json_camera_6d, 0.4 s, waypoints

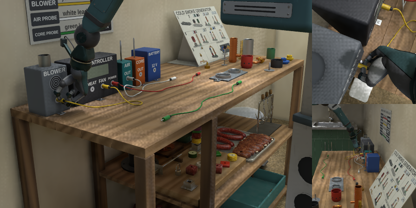R -305 -3 1194, -71 70 -6, 47 53 71, 1, tips 17 35 105, 19 57 108, 7 45 62. Base. Camera 1192, -2 -95 -30
{"arm": {"position": [-0.305, -0.003, 1.194], "rotation": [-0.526, -0.476, 0.705, 0.467, 0.531, 0.707], "gripper": 0.001, "thumb": [0.017, 0.035, 0.105], "index": [0.019, 0.057, 0.108], "middle": [0.007, 0.045, 0.062]}, "base": [0.000, 0.000, 0.000]}

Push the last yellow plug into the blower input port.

{"arm": {"position": [-0.311, -0.004, 1.198], "rotation": [-0.526, -0.479, 0.703, 0.461, 0.534, 0.709], "gripper": 0.000, "thumb": [0.020, 0.050, 0.096], "index": [0.022, 0.041, 0.097], "middle": [0.007, 0.045, 0.061]}, "base": [0.000, 0.000, 0.000]}
